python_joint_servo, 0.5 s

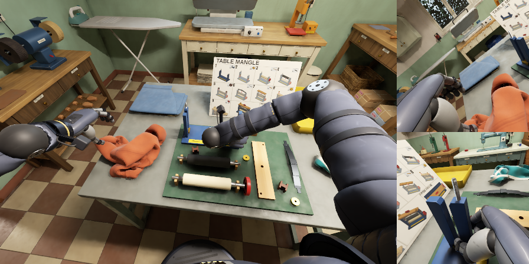R joints 87 26 -126 99 -131 101 29, 558 -268 67, 68 -23 -70, -32 -95 0, 0, tips 18 38 122, 17 55 123, 7 45 62, -10 43 56, -22 41 51. L joints 53 71 -58 126 42 -48 45, 536 235 208, 32 -11 -94, -89 31 -34, 66, tips 15 -6 125, 21 -87 125, 4 -87 125, -12 -88 122, -27 -88 109. Torso joints 705. Base. Camera 126 -14 613, 65 -12 -75, -18 -98 0
right.servo_j([1.525, 0.459, -2.202, 1.720, -2.287, 1.762, 0.502])
right.gripper.move(0.000)
right.move_thumb(0.018, 0.038, 0.122)
right.move_index(0.017, 0.055, 0.123)
right.move_middle(0.007, 0.045, 0.062)
right.move_ring(-0.010, 0.043, 0.056)
right.move_little(-0.022, 0.041, 0.051)
left.servo_j([0.918, 1.237, -1.004, 2.192, 0.731, -0.831, 0.791])
left.gripper.move(0.066)
left.move_thumb(0.015, -0.006, 0.125)
left.move_index(0.021, -0.087, 0.125)
left.move_middle(0.004, -0.087, 0.125)
left.move_ring(-0.012, -0.088, 0.122)
left.move_little(-0.027, -0.088, 0.109)
torso.move(0.705)
base.move(0.000, 0.000, 0.000)

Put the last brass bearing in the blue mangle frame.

right.servo_j([1.499, 0.450, -2.209, 1.689, -2.295, 1.737, 0.498])
right.move_thumb(0.018, 0.036, 0.122)
right.move_index(0.017, 0.058, 0.123)
right.move_middle(0.007, 0.045, 0.063)
right.move_little(-0.021, 0.041, 0.051)
left.servo_j([0.922, 1.228, -1.006, 2.183, 0.736, -0.835, 0.784])
left.move_ring(-0.012, -0.089, 0.122)
left.move_little(-0.027, -0.090, 0.109)
torso.move(0.704)
